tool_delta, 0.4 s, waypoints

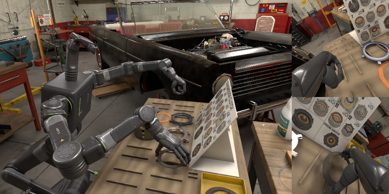R 92 585 711, 5 100 -2, 94 -5 -35, 96, tips 15 -17 120, 21 113 120, 4 114 121, -12 109 121, -28 107 101. L 200 548 1279, -6 97 -23, -96 0 27, 0, tips 17 -41 106, 20 -50 107, 7 -44 68, -10 -42 60, -22 -41 54. Base. Camera 642, -1 40 92, 100 3 0

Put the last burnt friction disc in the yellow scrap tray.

R441526493496499511500t500501500i500499500m500499501r500500500l500500500 L500500500t501498499i500501499m500500499r500500499l500500499 B500500500
